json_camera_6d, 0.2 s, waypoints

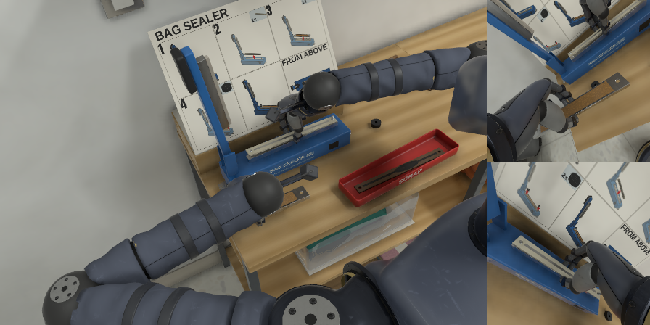R 118 -71 1027, 12 66 74, -43 -64 64, 18, tips 15 29 124, 24 62 125, 7 62 125, -10 42 58, -21 41 53. L 22 106 894, 12 66 74, 42 64 -64, 27, tips 15 -24 124, 24 -66 125, 6 -67 125, -10 -43 58, -21 -42 52. Base. Camera 810, -12 -66 -74
{"right": {"position": [0.118, -0.071, 1.027], "rotation": [-0.897, 0.395, -0.201, -0.426, -0.641, 0.639], "gripper": 0.018, "thumb": [0.015, 0.029, 0.124], "index": [0.024, 0.062, 0.125], "middle": [0.007, 0.062, 0.125], "ring": [-0.010, 0.042, 0.058], "little": [-0.021, 0.041, 0.053]}, "left": {"position": [0.022, 0.106, 0.894], "rotation": [0.898, -0.393, 0.197, 0.422, 0.643, -0.639], "gripper": 0.027, "thumb": [0.015, -0.024, 0.124], "index": [0.024, -0.066, 0.125], "middle": [0.006, -0.067, 0.125], "ring": [-0.010, -0.043, 0.058], "little": [-0.021, -0.042, 0.052]}, "base": [0.000, 0.000, 0.000]}

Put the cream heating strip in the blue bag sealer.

{"right": {"position": [0.118, -0.070, 1.030], "rotation": [-0.902, 0.387, -0.192, -0.414, -0.646, 0.641], "gripper": 0.003, "thumb": [0.016, 0.036, 0.123], "index": [0.023, 0.060, 0.124], "middle": [0.006, 0.059, 0.124], "ring": [-0.010, 0.042, 0.058], "little": [-0.020, 0.040, 0.054]}, "left": {"position": [0.021, 0.106, 0.894], "rotation": [0.904, -0.383, 0.188, 0.408, 0.648, -0.643], "gripper": 0.012, "thumb": [0.016, -0.031, 0.123], "index": [0.023, -0.062, 0.124], "middle": [0.006, -0.063, 0.124], "ring": [-0.010, -0.043, 0.058], "little": [-0.021, -0.040, 0.053]}, "base": [0.000, 0.000, 0.000]}
